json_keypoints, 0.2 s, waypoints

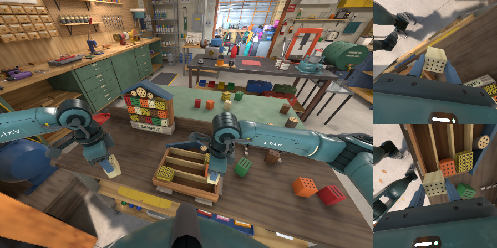R 363 -98 165, 6 -2 -100, 96 -26 6, 47. L 377 271 190, 1 0 -100, 86 50 1, 47. Base. Head 0 40. Camera 114 0 585, 77 0 -64, 0 -100 0
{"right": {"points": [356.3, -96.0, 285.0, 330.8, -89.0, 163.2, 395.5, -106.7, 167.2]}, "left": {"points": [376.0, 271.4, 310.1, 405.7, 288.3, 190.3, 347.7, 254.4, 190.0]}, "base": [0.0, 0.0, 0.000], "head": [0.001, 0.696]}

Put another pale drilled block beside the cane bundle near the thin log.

{"right": {"points": [354.4, -86.2, 259.1, 334.3, -80.2, 137.5, 389.7, -95.0, 141.2]}, "left": {"points": [376.0, 271.4, 310.3, 401.6, 285.8, 190.4, 352.0, 256.8, 190.1]}, "base": [0.1, -0.1, 0.000]}
